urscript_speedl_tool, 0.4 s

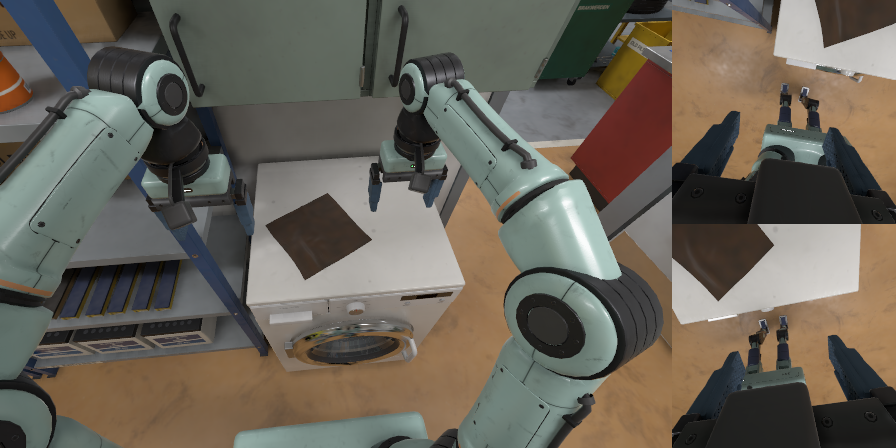R 121 427 381, 0 100 0, 100 0 9, 94. L -187 380 284, 0 100 0, 100 0 10, 94. Camera 767, 0 80 61, 100 0 0

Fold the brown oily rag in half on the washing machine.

speedl(in_tool([0.024, -0.006, 0.045, 0.00, 0.00, -0.34]), a=5) # right
rq_move(22) # right
speedl(in_tool([0.019, 0.029, 0.049, 0.00, 0.00, 0.17]), a=5) # left
rq_move(22) # left
